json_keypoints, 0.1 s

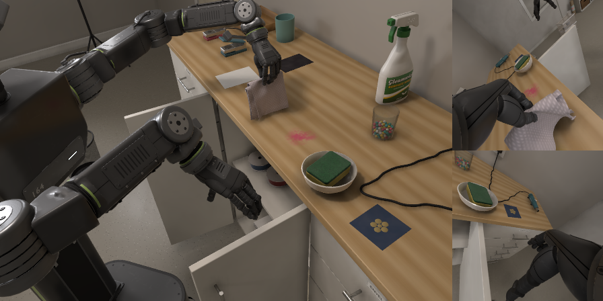R 548 26 1015, 0 0 -100, 100 0 0, 81, tips 13 -10 103, 18 89 104, 3 90 105, -11 90 102, -24 88 86. L 474 507 1003, 0 0 -100, -74 67 0, 0, tips 12 -28 106, 18 -41 105, 3 -41 106, -11 -38 102, -24 -40 92. Camera 773 -417 1562, -35 69 -64, 93 35 -13
{"right": {"points": [548.4, 25.9, 1134.5, 497.9, 25.7, 1014.6, 598.5, 25.7, 1014.4], "thumb": [12.5, -10.3, 103.3], "index": [17.8, 89.0, 104.3], "middle": [3.3, 89.6, 105.3], "ring": [-10.6, 89.9, 102.2], "little": [-23.7, 87.8, 85.8]}, "left": {"points": [474.3, 507.7, 1122.5, 466.6, 514.0, 1002.5, 481.4, 500.4, 1002.5], "thumb": [12.4, -28.4, 105.5], "index": [18.2, -40.9, 105.1], "middle": [3.1, -41.3, 106.2], "ring": [-10.9, -38.4, 102.5], "little": [-23.5, -39.6, 91.6]}}

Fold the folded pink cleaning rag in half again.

{"right": {"points": [548.3, 26.0, 1134.6, 497.7, 25.7, 1014.7, 598.3, 25.7, 1014.5]}, "left": {"points": [482.4, 506.0, 1139.1, 475.0, 512.4, 1019.1, 489.7, 498.9, 1019.2], "thumb": [14.2, -47.9, 98.7], "index": [16.9, -32.9, 102.1], "middle": [3.8, -36.1, 103.7], "ring": [-10.8, -38.6, 102.3], "little": [-23.4, -40.4, 91.6]}}
